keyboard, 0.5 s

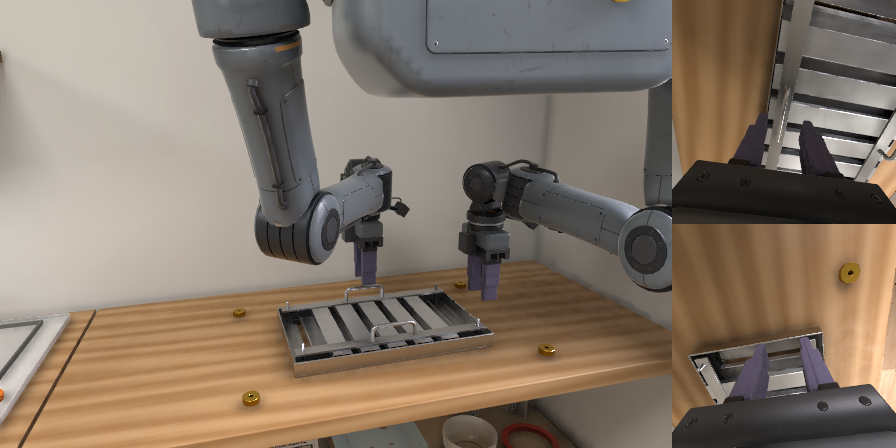R 270 368 871, 0 100 0, 23 0 -97, 40. L 51 367 963, 0 100 0, 24 0 -97, 40. Base. Camera 458, -1 26 97, 100 3 0

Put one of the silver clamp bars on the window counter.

L> a2 f29 w2
